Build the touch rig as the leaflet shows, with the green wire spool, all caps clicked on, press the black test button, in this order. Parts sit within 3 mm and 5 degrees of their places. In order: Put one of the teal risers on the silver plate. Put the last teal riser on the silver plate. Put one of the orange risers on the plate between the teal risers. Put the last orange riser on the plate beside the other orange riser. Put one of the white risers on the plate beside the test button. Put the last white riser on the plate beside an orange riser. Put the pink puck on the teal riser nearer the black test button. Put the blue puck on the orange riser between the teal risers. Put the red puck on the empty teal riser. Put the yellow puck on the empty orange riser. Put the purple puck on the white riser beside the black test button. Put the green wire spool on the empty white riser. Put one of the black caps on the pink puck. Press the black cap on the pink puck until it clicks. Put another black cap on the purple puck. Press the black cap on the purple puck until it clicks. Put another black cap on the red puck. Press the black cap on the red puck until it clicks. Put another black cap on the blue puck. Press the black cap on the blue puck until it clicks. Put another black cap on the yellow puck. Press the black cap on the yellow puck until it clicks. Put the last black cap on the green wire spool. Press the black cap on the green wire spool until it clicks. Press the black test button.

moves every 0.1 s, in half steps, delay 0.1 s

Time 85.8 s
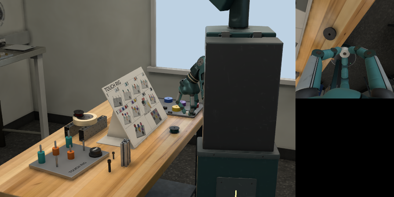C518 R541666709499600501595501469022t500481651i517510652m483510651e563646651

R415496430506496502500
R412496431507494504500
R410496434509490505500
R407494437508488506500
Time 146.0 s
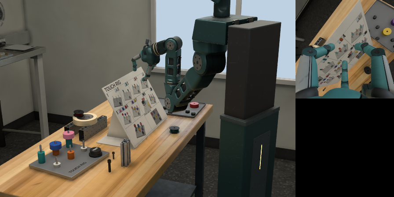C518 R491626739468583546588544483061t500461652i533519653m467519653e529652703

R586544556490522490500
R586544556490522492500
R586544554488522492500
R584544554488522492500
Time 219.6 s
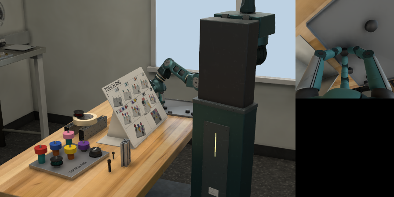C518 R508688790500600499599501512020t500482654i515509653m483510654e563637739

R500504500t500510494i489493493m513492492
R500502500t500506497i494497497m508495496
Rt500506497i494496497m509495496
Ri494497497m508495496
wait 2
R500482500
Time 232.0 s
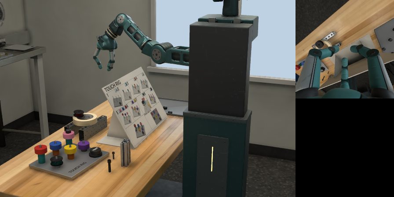C518 R448621758490599507599510505036t500474652i523513652m477513652e515596717

R501498498 B561498460
B555498464
B547498468
B538499474
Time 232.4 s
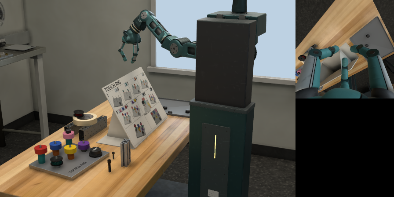C518 R476621797491599508599510493036t500474652i523513652m477513652e537596747

B528499482
R495498493 B518499488
R493498492 B508499494
hold
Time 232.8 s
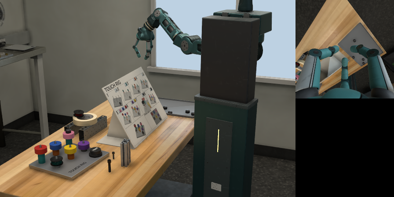C518 R491621815491599509599510486036t500474652i523513652m477513652e550596761

hold
hold
hold
hold
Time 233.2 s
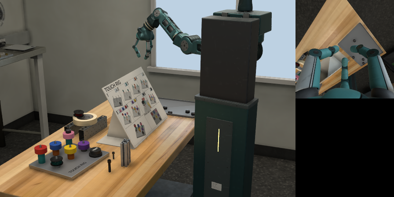C518 R490621814492599509599510487036t500474652i523513652m477513652e550596761

hold
hold
R500500498
hold
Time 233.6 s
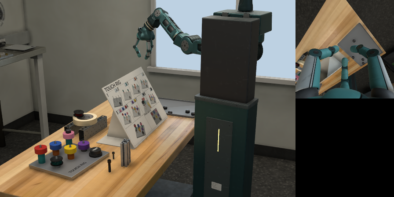C518 R491621814492599509599510486036t500474652i523513652m477513652e550596761

R502502500 B500500500
R506518499
R513538498498500498500
R523566498496500497500
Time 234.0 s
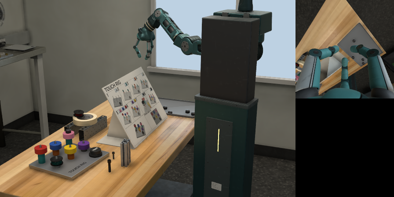C518 R492622814492599509599510486036t500474652i523513652m477513652e550598761

R533588498495500495500
R537600497493502495500
R535602497493502495500
R535602497495500495500
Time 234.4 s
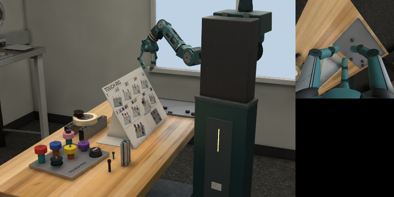C518 R498640814495600505599506485036t500474652i523513652m477513652e554613761

R535602497495500495500
R533600496495502495500
R531598498495502495500
R525580499
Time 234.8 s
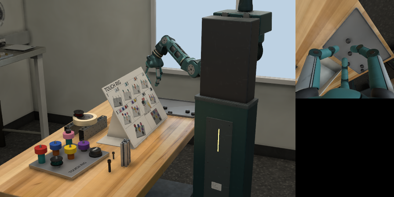C518 R505662813499600501599502485036t500474652i523513652m477513652e559627758

R515556499
R504528499
hold
hold
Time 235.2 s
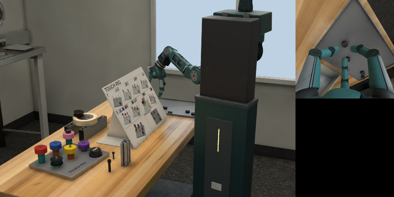C518 R509675813500600500599500484036t500474652i523513652m477513652e562633757

R498520500
R500542500
R500552498
R500546500
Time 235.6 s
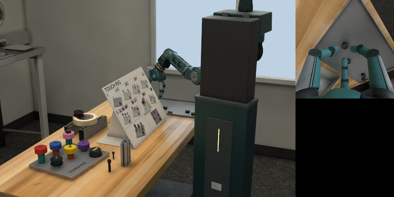C518 R509679813500600500599500484036t500474652i523513652m477513652e562635756

R500536500
R500526500t500502500i498499500m502499500
R500514500t500508500i493496500m507496500
R500506500t500512500i490494500m510494500
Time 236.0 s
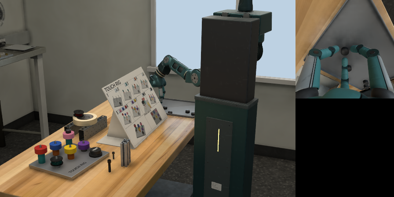C518 R509688813500600500599500484035t500474652i522513652m477513652e563636755

Rt500512500i490494500m510494500
Rt500501499i498499499m503498499
Rt500504496i493496495m507496495
Rt500508494i488493492m512493492
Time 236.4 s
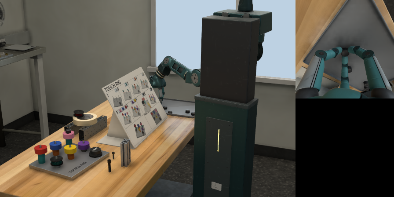C518 R509688813500600500599500484020t500482654i516509654m484510654e563636755

Rt500510495i487493492m513493492
Rt500509496i488493493m512493493
hold
hold
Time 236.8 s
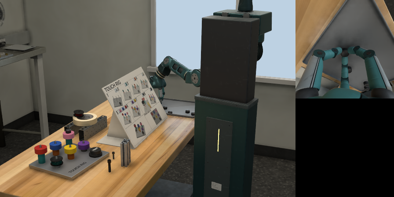C518 R509689813500600500599500484019t500483651i515509651m484509652e563636755

R500480500500502500500m512493494
R497458504500504500500
R493438515500514500500
R487424526500526500500
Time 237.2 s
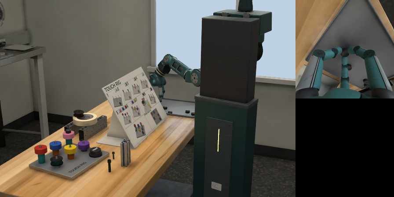C518 R509684813500600500598500483019t500483651i515509651m484509652e563636755

R483414533500534500500
R483410535500534500500
R483410535500534500500
R484416531500532500500
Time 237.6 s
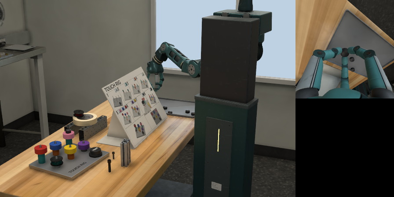C518 R505666820500600500592500461019t500483651i515509651m484509652e558624760

R489434524500524500500
R493456515500516500500
R496478507
R498492502502502500500
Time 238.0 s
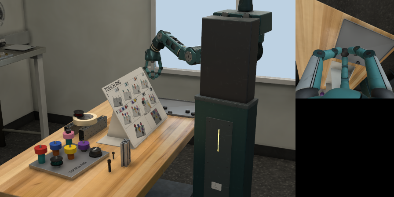C518 R503652825500600499583500445019t500483651i515509651m484509652e555609763

hold
hold
hold
hold
hold
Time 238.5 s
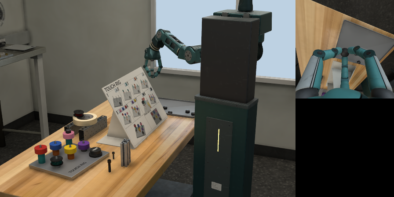C518 R502651825499600500583501444019t500483651i515509651m484509652e555609763

R502502500
hold
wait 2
B499500502
B496500508
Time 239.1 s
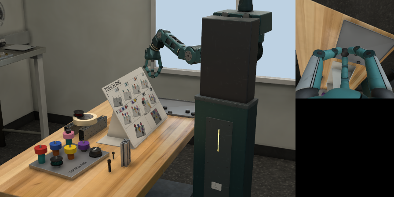C518 R503652825499600500583501444019t500483651i515509651m484509652e555609763

B492500518
B488500528
R495498495500500498500 B484499536
B480499544
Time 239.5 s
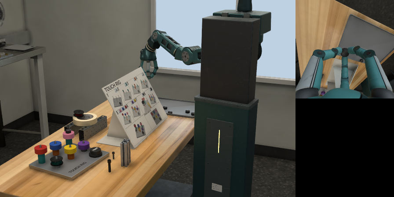C518 R496652820499600500585501447019t500483651i515509651m484509652e549609758

B477499551
R499498497 B474499558
Ri489493494m511492493 B471498565
Ri489493494m511492493 B469498570
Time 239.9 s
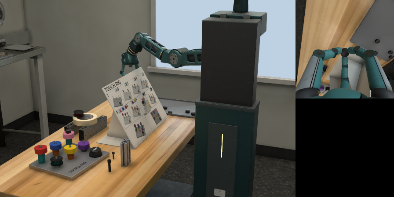C518 R468652793500600500592500462019t500483651i515509651m484509652e532609742

Ri489493494m511492493 B467498574
Ri489492494m511492494 B465498577
R501498498 B465497580
B464497582
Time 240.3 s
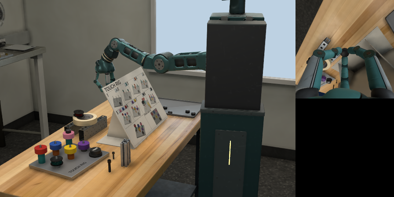C518 R439652750500600500599500483019t500483651i515509651m485509651e512608714

B464497581
Ri489492494m511492494 B465497578
Ri489492494m511492494 B466497577
Ri489492494m511492494 B468497572
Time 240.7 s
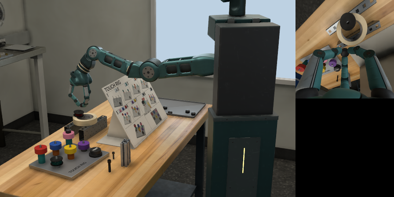C518 R418651695500600500600500508019t500483651i515509651m484509651e498608680

Ri489492494m511492494 B470498567
Ri489492494m511492494 B472498562
R502500503i489492494m511492494 B475498557
Ri489492494m511492494 B478498550
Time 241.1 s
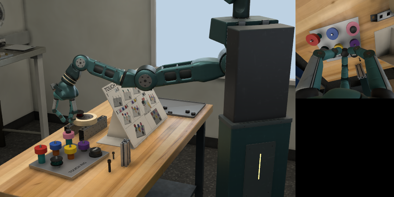C518 R412651647500600500596500529019t500483651i515509651m484509651e494608648

Ri489492494m511492494 B481499541
R500500504i489492494m511492494 B485499532
Ri489492494m511492494 B490499525
Ri489492494m511492494 B494499517
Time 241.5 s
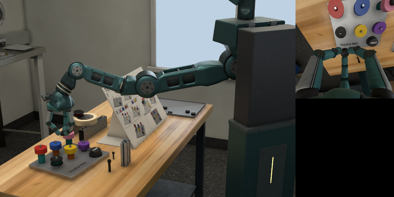C518 R414651617500600501591500541019t500483651i515509651m485509651e494609629

R500500506i489492494m511492494
Ri489492494m510492494
Ri489492494m510492494
Ri489492494m510492494
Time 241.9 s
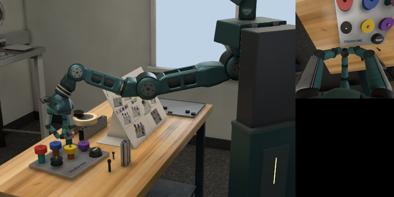C518 R415651611500600500590500543019t500483651i515509651m484509651e495609625

Ri489492494m510492494
Ri490492494m510492494
Ri490492494m510492495
Ri489492494m510492495
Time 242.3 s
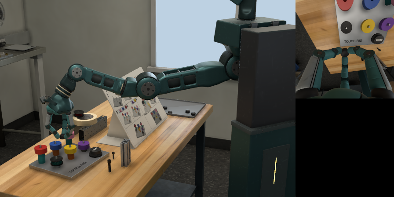C518 R415651611500600500590500543019t500483651i515509651m484509651e495609625

Ri489491494m510492495
Ri490492494m511491494
R501500502i490492494m511491494
R504506518500504500500i490491494m510491494
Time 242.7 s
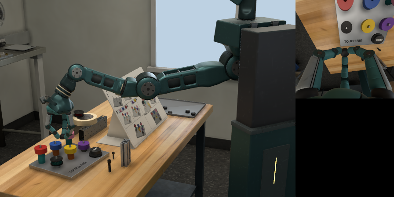C518 R415651611500600500590500544019t500483651i515509651m484509652e495609625

R507514538500506500500i490491494m510491494
R510524562499510498500i490491494m510491494
R517530581499514498500i490491494m510491494
R522534590501516497500i490491494m510491494
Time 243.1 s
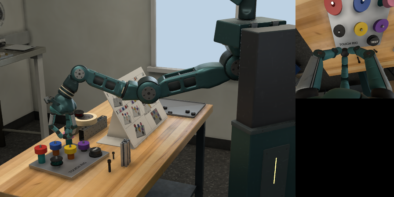C518 R416655621501600500592499538019t500483651i515509651m484509651e496614629

R522536590501516497500i490491494m510491494
R524536589500516500500i490491494m510491494
R525536591501516502500i490491494m510491494
R526536588501518502500i490491494m510491494
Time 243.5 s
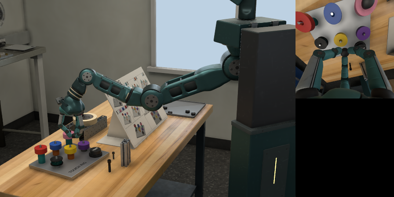C518 R421663641501600500596499527019t500483651i515509651m484509651e499625639

R524534583500516500500i490491494m510491494
R518532559500512500500i490491494m510491494
R509528533i490491494m510491494
R505518513502502499500i490491494m510491494
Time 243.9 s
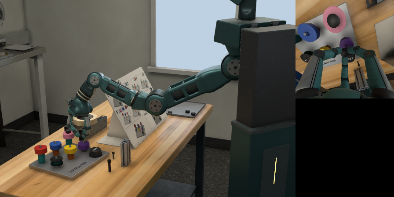C518 R426670656500600500599500516019t500483651i515509651m484509651e504633647

Ri490491494m510491494
Ri490491494m510491494
Ri490491494m510491494
Ri490491494m510491494
Ri490491494m510491494
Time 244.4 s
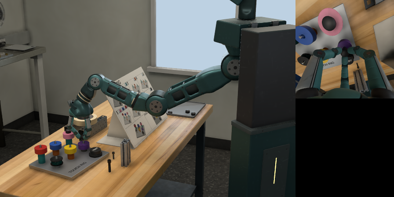C518 R426672657500600500599499516019t500483651i515509651m484509651e505634647

R499498498i490491494m510491494
Ri490491494m510491494
Ri490491494m510491494
Ri490491494m510491494
Ri490491494m510491494
Ri490491494m510491494
R500502500i490491494m510491494
R500508500i490491494m510491494
R500514500i490491494m510491494
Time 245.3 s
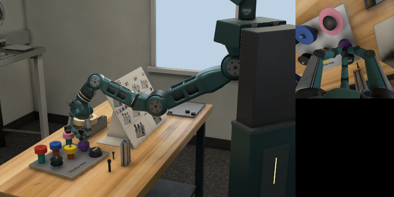C518 R426672657500600500599499516019t500483651i515509651m484509651e505634647

R501516502i490491494m510491494
R501516502t500505498i495495497m505495497
R500514500t500499500i499500500m501500500
R500510500i501500500m499500500
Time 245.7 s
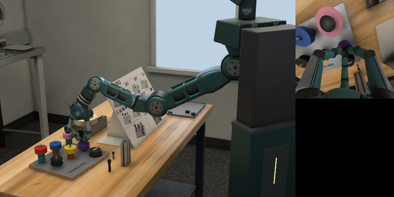C518 R426675657501600500599499516019t500482652i515509651m484509652e506635647

Rt500499500i501501500m499501500
R500498500t500498500i502501500m498501500
R500490500
R500484500t500503499i496498498m504498498
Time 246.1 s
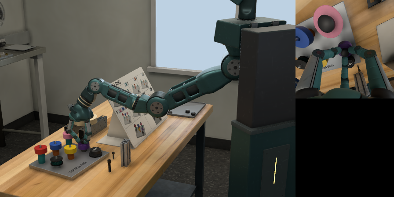C518 R426676657500600500599499516023t500480652i517510652m482510652e506635647

R502480499t500508498i490494496m510494496
R502484499t500500501i500500501m500500501
R502490499t500502501i498499502m502499502
Rt500502502
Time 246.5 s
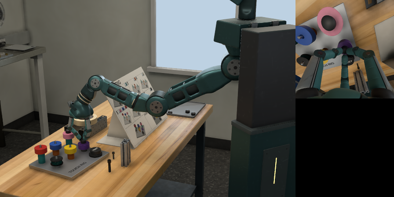C518 R426673657500600501599500516013t500484651i512507650m488507650e505634647

Ri497498501m503498501
R500502500t500505500i496498500m504498500
R500504500t500504498i496497498m505497498
R500508500t500508496i490494495m510494495
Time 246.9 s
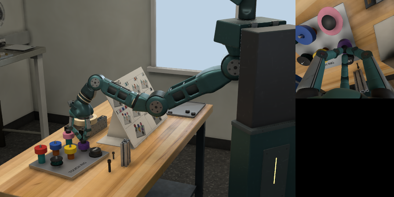C518 R426672657500600500599499516010t500487653i511507653m488507653e505634647

R500514500t500501499i498499499m501499499
R500516500t500503499i496498498m504498498
R501520502t500506497i492495495m508495495
R501522502t500508496i490494494m510494494
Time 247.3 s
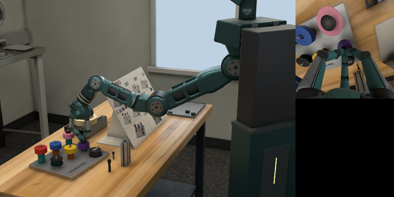C518 R426674657500600501599500516000t500491651i507504650m493504650e506634647

Rt500505498i494497497m506497497
R501520502499500498500t500502499i497498499m503499499
hold
hold
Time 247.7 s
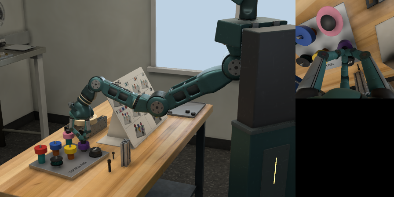C518 R426674657499600500599501516000t500492650i506504650m494504649e506635647

R502496499t500501500i499499500m501499500
R506470498500500500500t500493501i506503501m494503501
R523436494501500504500t500486502i513508502m487507502
R547414488501498508500t500484501i515509502m485509502
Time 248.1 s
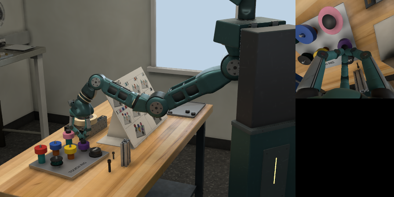C518 R427670656499600500599501516006t500487651i509505650m491505650e506635647

R569414487503496514500
R584426493503498516500
R592440504503500514500
R597450518503500514500
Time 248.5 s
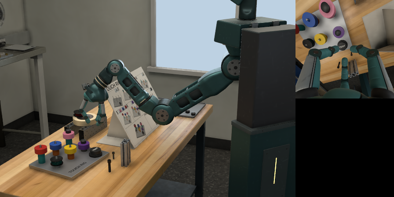C518 R442653654488599502598512518035t500474652i522513652m478513652e511643646

R598462534503504516500
R597474549505508513500
R590486565505510509500
R583496575506512506500
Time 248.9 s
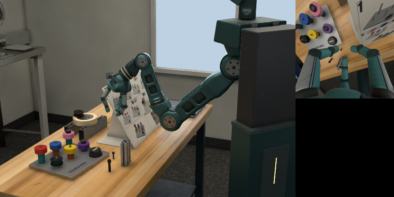C518 R463645663476597506596523515036t500474652i523513652m477513652e520652651

R575506584506514504500
R569510591505516502500
R565514592504516499500
R561518591503516497500
